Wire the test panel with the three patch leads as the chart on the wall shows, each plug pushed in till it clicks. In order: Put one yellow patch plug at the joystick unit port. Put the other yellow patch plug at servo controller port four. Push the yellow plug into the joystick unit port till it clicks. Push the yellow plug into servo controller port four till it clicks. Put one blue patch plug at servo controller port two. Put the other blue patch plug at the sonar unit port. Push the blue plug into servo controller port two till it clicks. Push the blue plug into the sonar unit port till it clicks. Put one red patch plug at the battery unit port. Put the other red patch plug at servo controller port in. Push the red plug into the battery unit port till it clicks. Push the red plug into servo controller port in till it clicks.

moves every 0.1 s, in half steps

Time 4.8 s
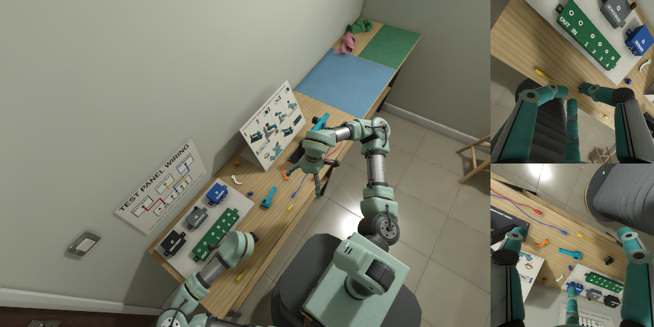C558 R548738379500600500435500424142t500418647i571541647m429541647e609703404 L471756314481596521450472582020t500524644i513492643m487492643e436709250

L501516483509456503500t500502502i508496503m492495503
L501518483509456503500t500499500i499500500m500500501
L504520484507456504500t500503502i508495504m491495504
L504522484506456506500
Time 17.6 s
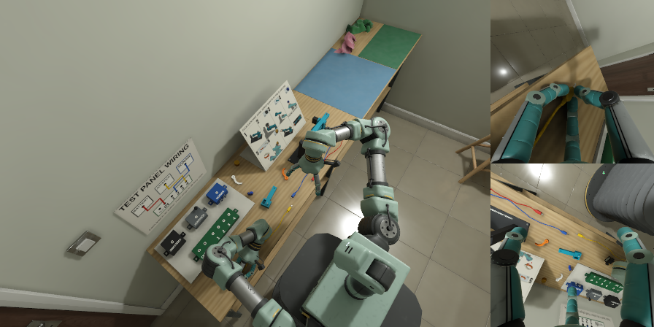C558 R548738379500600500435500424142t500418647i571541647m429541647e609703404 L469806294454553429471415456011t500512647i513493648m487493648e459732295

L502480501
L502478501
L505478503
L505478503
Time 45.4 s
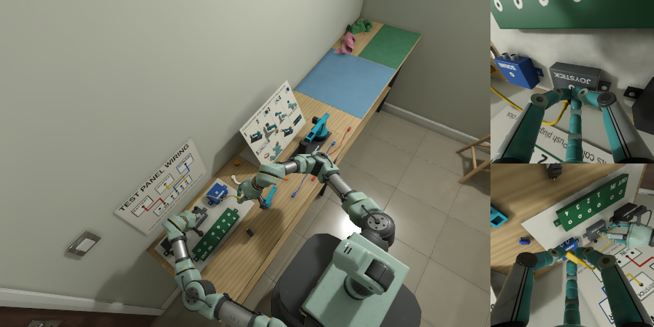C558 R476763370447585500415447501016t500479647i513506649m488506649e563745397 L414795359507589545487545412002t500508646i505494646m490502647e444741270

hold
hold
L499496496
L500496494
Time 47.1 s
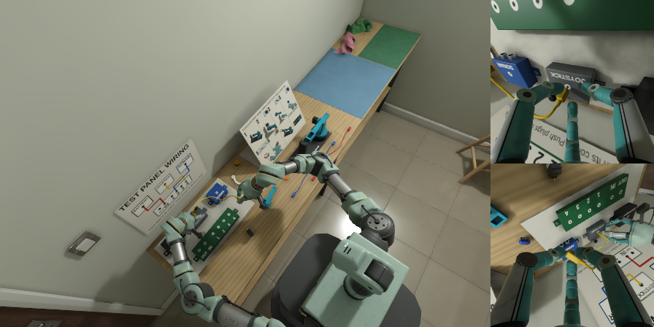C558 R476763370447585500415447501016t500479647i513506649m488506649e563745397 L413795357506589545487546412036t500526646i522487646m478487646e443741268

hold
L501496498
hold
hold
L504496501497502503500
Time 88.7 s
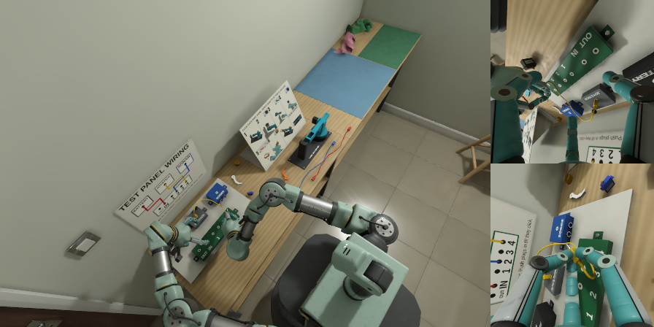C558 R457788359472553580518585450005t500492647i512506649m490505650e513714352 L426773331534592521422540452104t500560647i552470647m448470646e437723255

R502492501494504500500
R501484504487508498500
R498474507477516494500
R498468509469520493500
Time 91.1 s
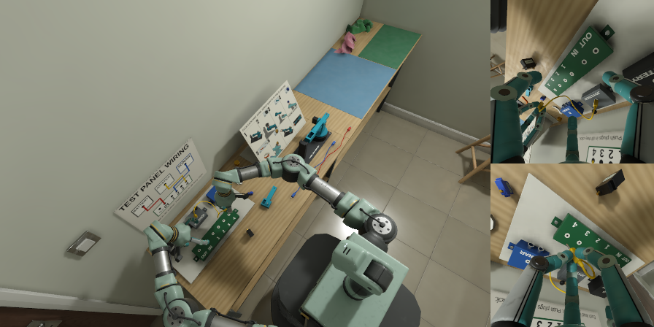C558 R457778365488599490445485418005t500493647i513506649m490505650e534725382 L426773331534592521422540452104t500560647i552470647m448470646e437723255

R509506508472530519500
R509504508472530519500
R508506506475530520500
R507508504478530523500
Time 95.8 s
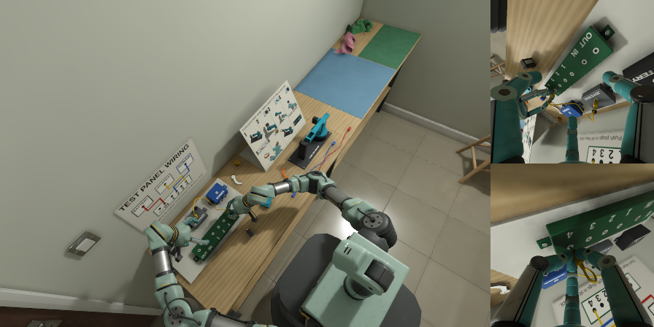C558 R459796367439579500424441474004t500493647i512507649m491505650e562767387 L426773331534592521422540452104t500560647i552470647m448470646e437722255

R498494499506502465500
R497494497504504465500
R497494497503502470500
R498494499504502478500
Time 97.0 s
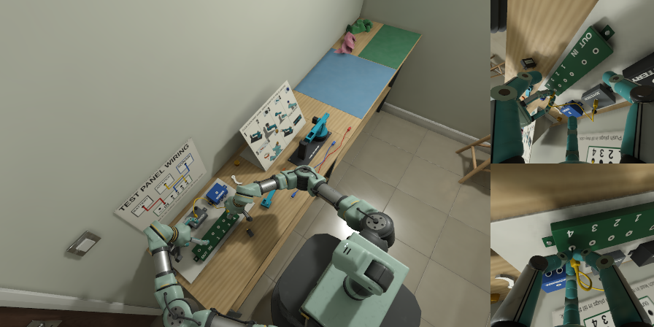C558 R458796366459591504411462474007t500492647i508504647m484507650e548754386 L426773331534592521422540452104t500560647i552470647m448470646e437722255

Ri493497496m504503497
Rm506500497
hold
hold
hold
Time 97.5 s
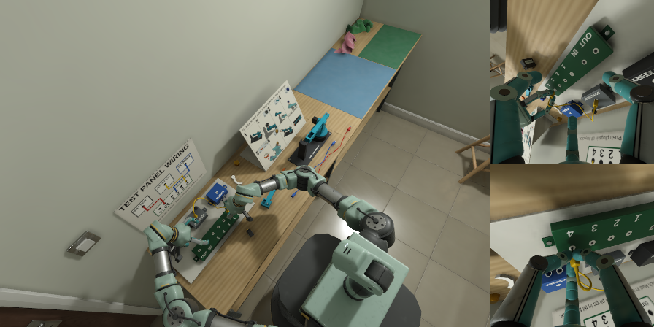C558 R458796366459591504411462474007t500492647i509504647m485508648e548754386 L426773331534592521422540452104t500560647i552470647m448470646e437722255

R503498495515502502500
R503498491526502505500
R503500489525500505500
R503502495513500502500
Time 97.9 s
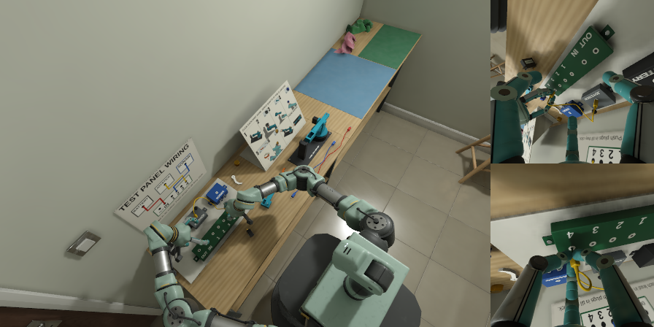C558 R458796366458590513412463471007t500492647i509504647m485508648e547753385 L426773331534592521422540452104t500560647i552470647m448470646e437722255

R504506499
R502508501
hold
R502504501
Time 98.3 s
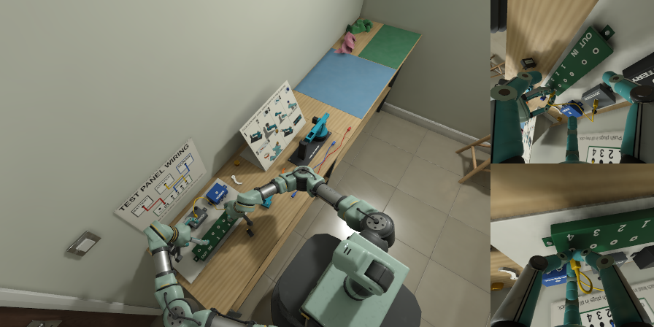C558 R458797365458589516412464470007t500492647i508504647m485508648e547754385 L426773331534592521422540452104t500560647i552470647m448470646e437722255

hold
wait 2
Ri497499498m502500499
Ri500499500m501500500
Rt500498500i501501500m499501500
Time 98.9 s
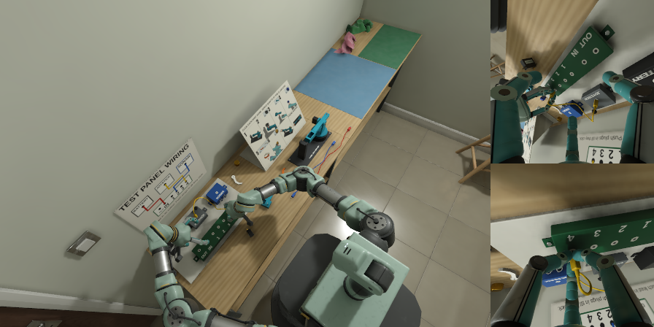C558 R458797365458589516412464470007t500492647i508504646m485508648e547754385 L426773331534592521422540452104t500560647i552470647m448470646e437722255

Rt500497500i503501500m497502500
Rt500495500i504502500m496502500
Rt500491500i507504500m494504499
Rt500490500i508505500m496503499
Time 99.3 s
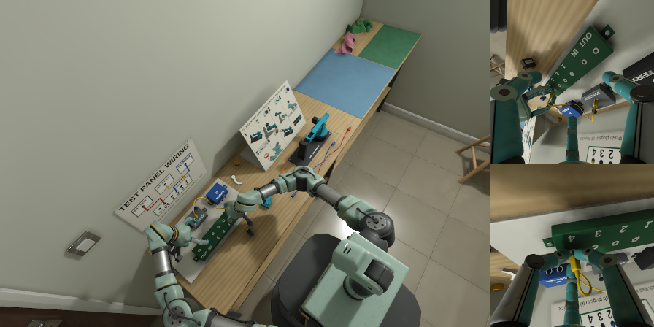C558 R458798366458589516412464470017t500486647i513506646m481510648e547754385 L426773331534592521422540452104t500560647i552470647m448470646e437722255

Rm500501499
Ri503503500m502499499
Rt500498500
R502494501498498499500t500498500
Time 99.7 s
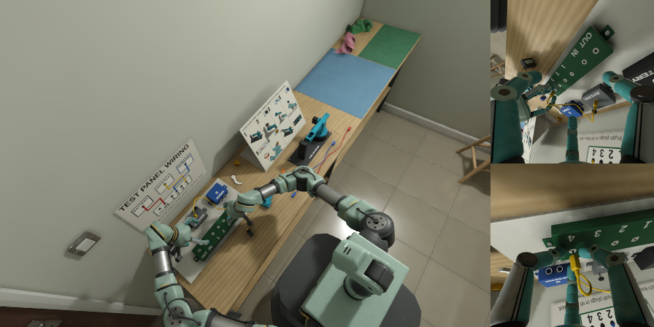C558 R458797365458589516412464470026t500480646i518510646m481511647e547754385 L426773331534592521422540452104t500560647i552470647m448470646e437722255

R501490502493498498500
R499484504486496496500
R499480504481494491500
R500474506476492489500t500501500
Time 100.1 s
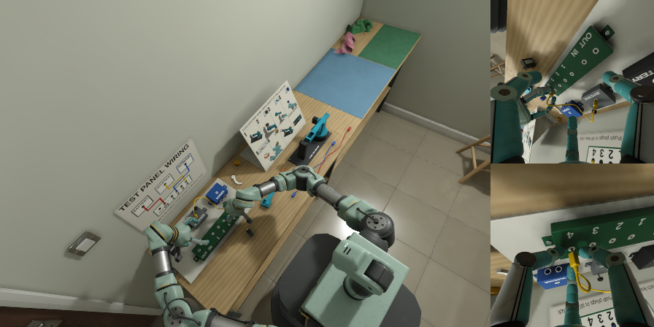C558 R458796366460591509412464470027t500478646i518511646m481511647e547753385 L426773331534592521422540452104t500560647i552470647m448470646e437722255

R500472506474492489500
R500474506476494491500
R502478506481494491500
R501482502486496496500
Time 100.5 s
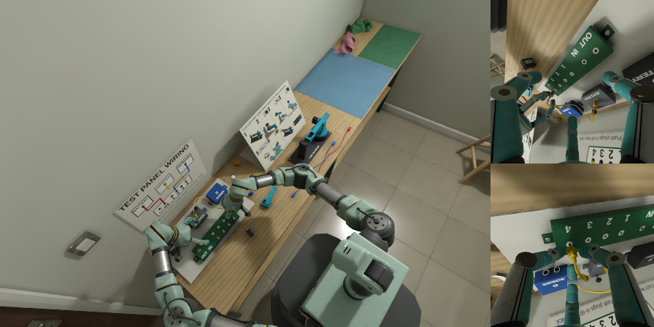C558 R457792367466594493410466471026t500479646i518511646m481511647e545750386 L426773331534592521422540452104t500560647i552470647m448470646e437722255

R502490501493498498500
hold
hold
hold
Ri492496501m508495500
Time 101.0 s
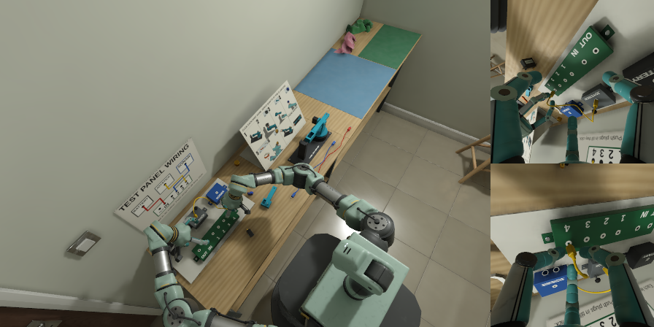C558 R457791367468594490410466472026t500479646i518511646m481511647e545749386 L426773331534592521422540452104t500560647i552470647m448470646e437722255

Rm508496501
Ri492495500m508496500
Ri494496499m507496499
Ri496497499
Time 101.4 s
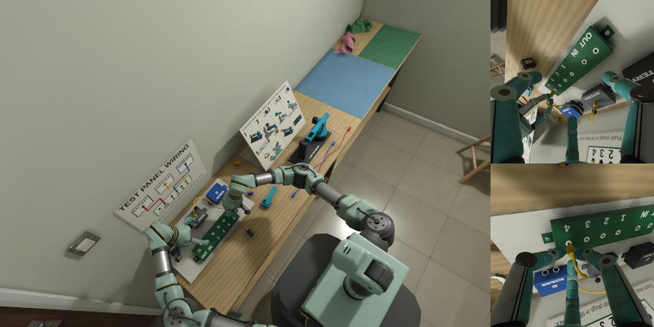C558 R457791367468594490410466472013t500479646i510506647m490506647e545749386 L426773331534592521422540452104t500560647i552470647m448470646e437722255

Ri496498499
Ri494497498m505497499
Ri491497497m507497498
Ri490497496m509497497
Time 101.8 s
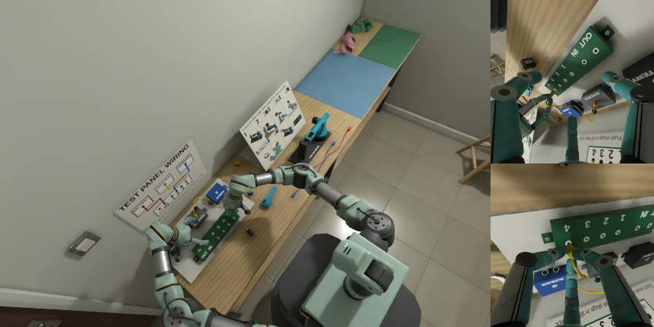C558 R457791367467594490410466472011t500479646i509504648m491504648e545749386 L426773331534592521422540452104t500560647i552470647m448470646e437722255

Ri488498495m511497496
Ri487498494m512498495
Ri486499492m513499493
hold
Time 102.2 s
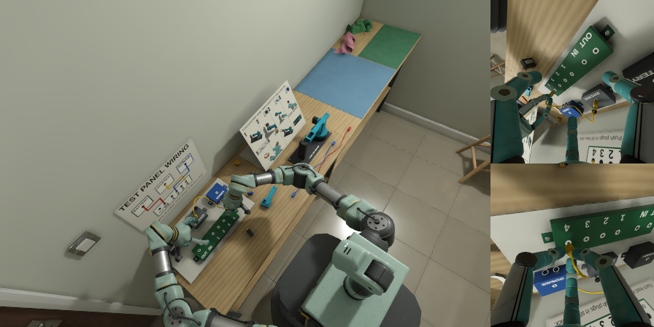C558 R457791367467594490410466472010t500479646i509503648m492503648e545749386 L426773331534592521422540452104t500560647i552470647m448470646e437722255

hold
R501500498
R501502498
R501506498
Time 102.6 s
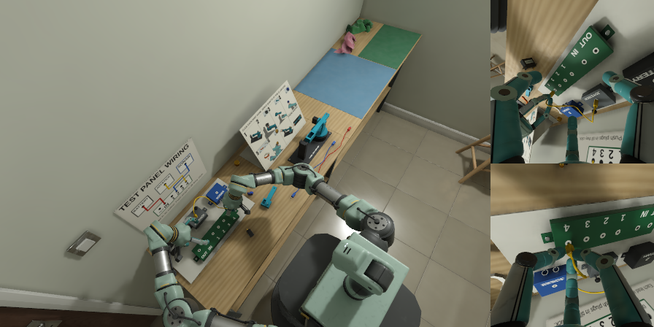C558 R457791367467594490410466472010t500479646i508504647m492504647e545749386 L426773331534592521422540452104t500560647i552470647m448470646e437722255

R501510498i497500500m502500500
R503512497i496500499m503500499
R504510499i494500499m505500499
R504508499i493499498m507499498
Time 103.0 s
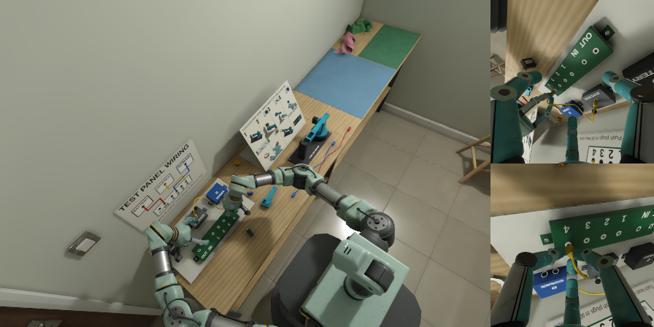C558 R457792366467594490410466472011t500479646i509505648m491505647e545750385 L426773331534592521422540452104t500560647i552470647m448470646e437722255

Ri491498496m508498497
Ri490496494m509496495
hold
hold
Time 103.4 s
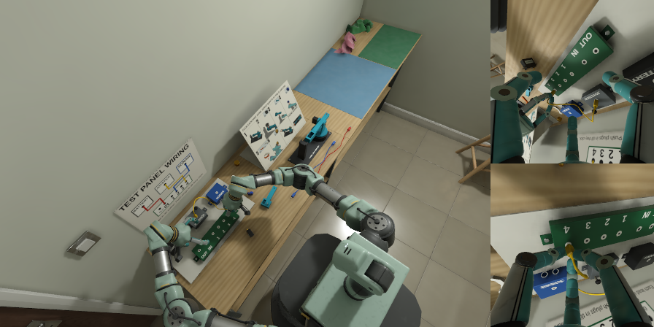C558 R457792366467594490411466472011t500479646i508505647m492505647e545750385 L426773331534592521422540452104t500560647i552470647m448470646e437722255

R504508501
R506512500
R506516500i498499500m502499500
R506518500i497499499m503499499
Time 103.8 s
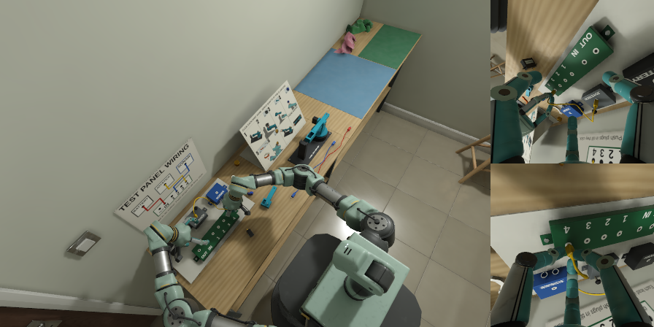C558 R457793366467594490411465472011t500479646i509505648m492505647e545750385 L426773331534592521422540452104t500560647i552470647m448470646e437722255

Ri495498498m504498499
R504514501i493496497m505496498
Ri491495496m506494498
Ri489493494m507493497
hold
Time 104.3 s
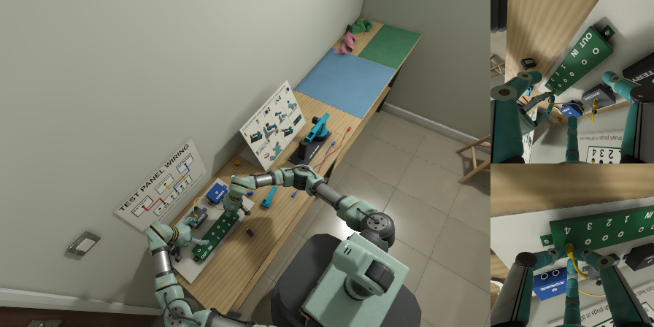C558 R457794367467594490411465472011t500479646i509505648m492505647e545751385 L426773331534592521422540452104t500560647i552470647m448470646e437722255

R506512500
R506516500
R509520502
R509526502i497500499m501500499
R509528502i496500498m502500498
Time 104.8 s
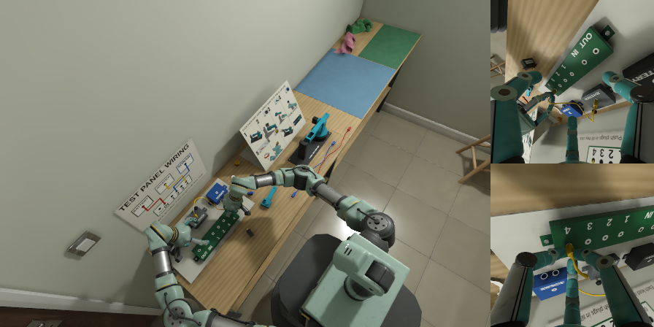C558 R457794367466593490411465471012t500479646i509506648m492506647e545751385 L426773331534592521422540452104t500560647i552470647m448470646e437722255

R508528500i494499497
Ri492496496m504495498
Ri491493495m506492498
Ri490490495m505490500
hold
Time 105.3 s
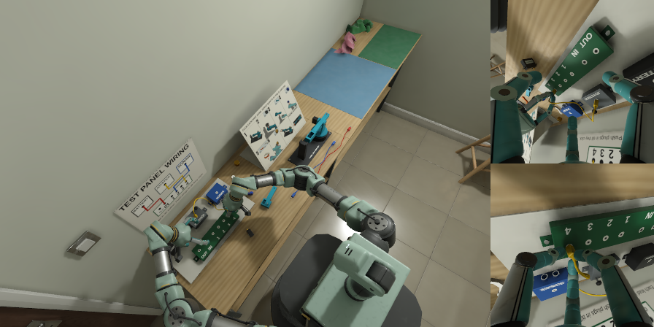C558 R457794367465593490411464471012t500479646i509506647m492506647e545752385 L426773331534592521422540452104t500560647i552470647m448470646e437722255

hold
R508520500
R508514500
R508508500
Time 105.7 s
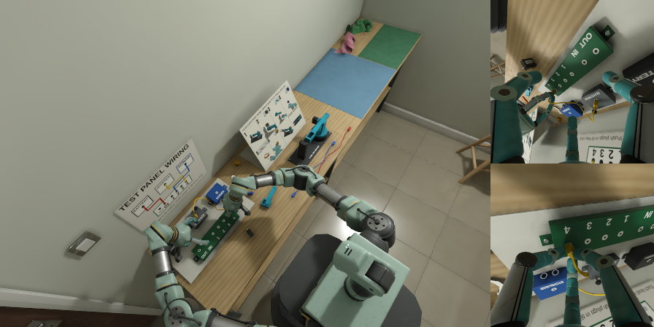C558 R457793367466593490411464471010t500479646i509504648m493504648e545751385 L426773331534592521422540452104t500560647i552470647m448470646e437722255

R508502500
R508500500i497500498m500500498
Ri495501497m499501498
Ri493501496m498503499
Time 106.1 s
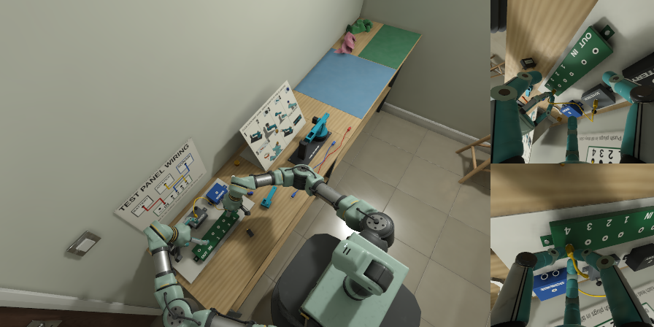C558 R457794366467594490410466472012t500479646i509506647m491506647e545751385 L425773331534592521422540452104t500560647i552470647m448470646e437722255

Ri491499495m501500497
Ri491496495m504498497
Rt500501500i508502499m492503499
Ri513504500m491504500
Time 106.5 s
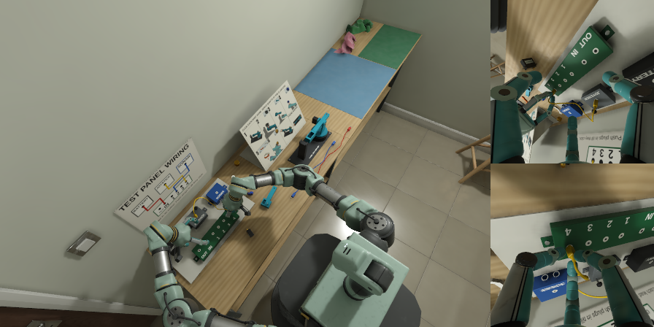C558 R457794366468594490410466472016t500479646i510507646m487508646e545751385 L425773331534592521422540452104t500560647i552470647m448470646e437722255

Ri514505500m490505500
Ri507503501m496502501
R504498499i501501500m500500501
R504504499i498499500
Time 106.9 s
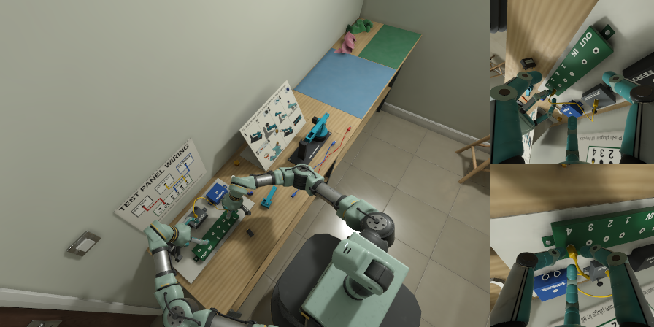C558 R458794367468594490410466472027t500480646i520511646m481511647e545751385 L426773331534592521422540452104t500560647i552470647m448470646e437722255

R504510501
R504514501
R505514503
R504510501
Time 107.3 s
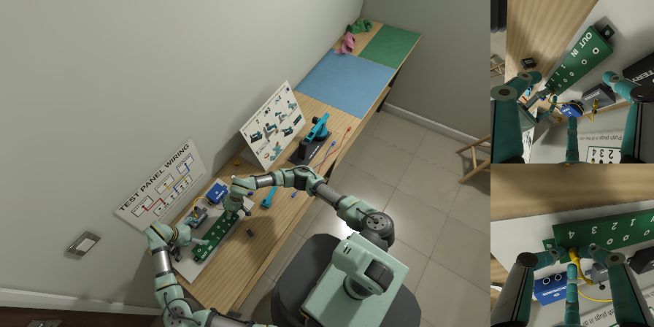C558 R458797367468594490410466472025t500480646i518510646m482510647e546752385 L426773331534592521422540452104t500560647i552470647m448470646e437722255

hold
hold
hold
Ri492496501m508496500
Rm508496501
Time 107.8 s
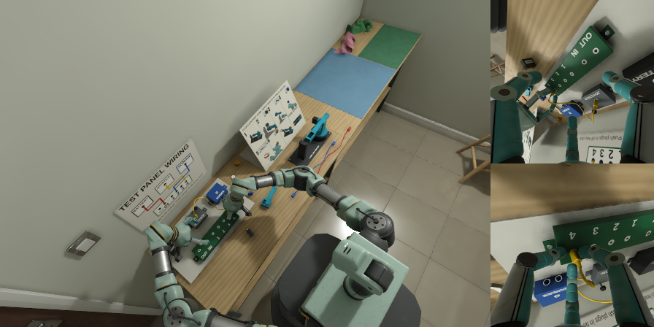C558 R458797367468594490410466472023t500480646i517509647m483510647e546753385 L426773331534592521422540452104t500560647i552470647m448470646e437722255

Ri492496501m508495500
Ri491495499m508495498
Ri490495498m512494496
Ri488494496m513494495
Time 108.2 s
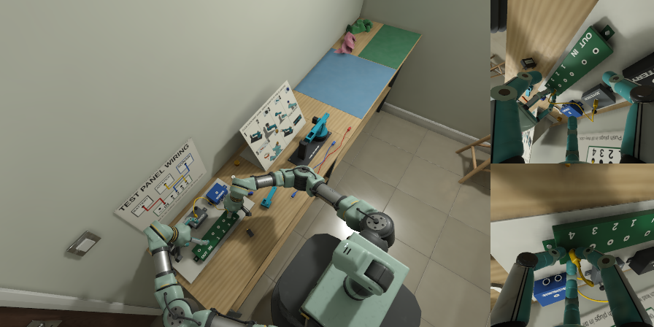C558 R458797367467594490410466472016t500480646i513506650m488505649e546753385 L426773331534592521422540452104t500560647i552470647m448470646e437722255

Ri488495496m512495495
Rm511497495
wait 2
R504498501
R504494501
R504492501
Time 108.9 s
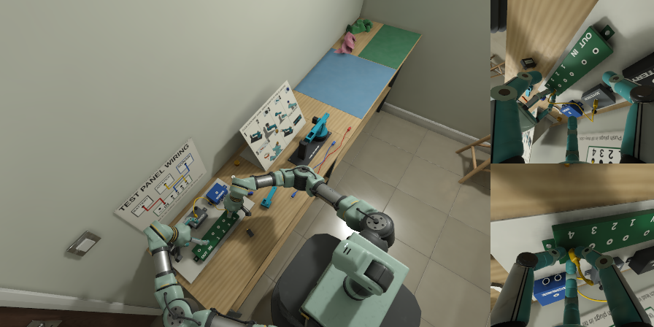C558 R458797367468594490410466472015t500480646i513505651m489504649e546753385 L425773331534592521422540452104t500560647i552470647m448470646e437722255

R504490501
R504490501
hold
R504492501
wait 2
Ri494498498m505499498
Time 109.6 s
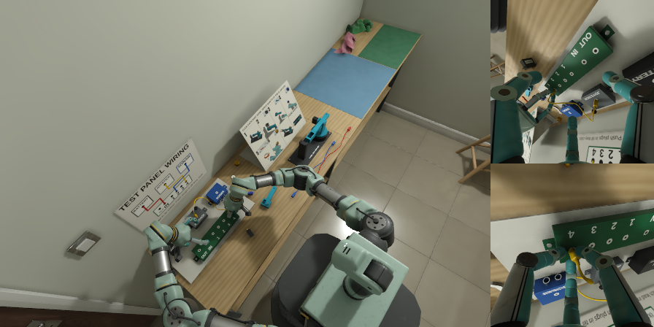C558 R458796367468594490410466472015t500480646i514506651m489504649e546752385 L425773331534592521422540452104t500560647i552470647m448470646e436722255

Ri499500500m499500500
Rt500498500i501501500m499501500
Rt500497500i502501499m498502500
Rt500495500i503502499m497503500
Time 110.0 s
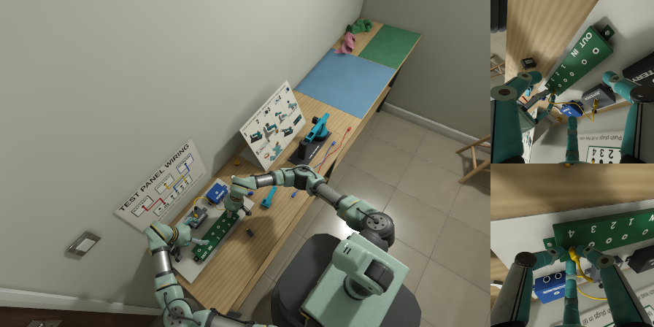C558 R458795367467594490410466472019t500478646i516507651m487505649e546752385 L426773331534592521422540452104t500560647i552470647m448470646e436722255

Rt500492500i507505498m491506499
Rt500485500i515510497m485510498
Rt500479500i518512497m480513498
Rt500476500i521513498m478514499
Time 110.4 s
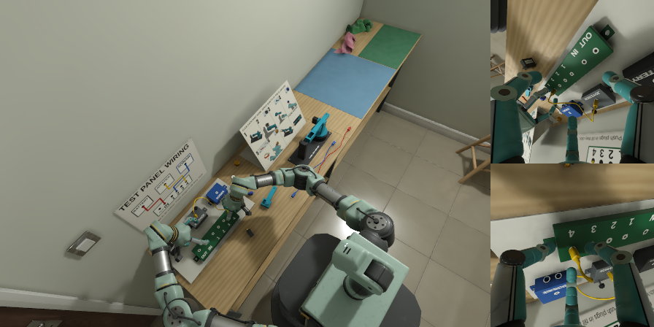C558 R458796367467594490410466472058t500458647i531517648m470516647e546752385 L426773331534592521422540452104t500560647i552470647m448470646e437722255

Ri515510499m484511500
Rt500494500
Rt500502500
R504494499t500504500
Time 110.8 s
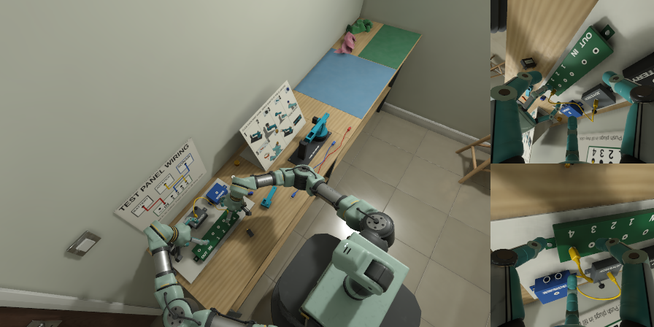C558 R458796367468594490410466472083t500449647i542524647m458524647e546752385 L426773331534592521422540452104t500560647i552470647m448470646e437722255

R504492499
R506482500t500502500
R508470500
R515450502500498500500
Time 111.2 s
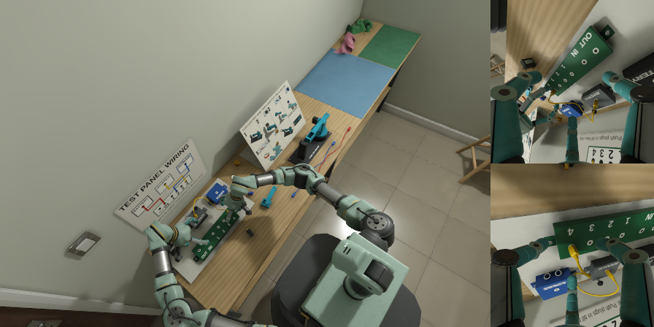C558 R459792367467594490410466472081t500451647i542525647m458524647e546751386 L426773331534592521422540452104t500560647i552470647m448470646e437722255

R524434503500496500500
R536422508501492498500
R547422511503484495500
R558430514504478493500
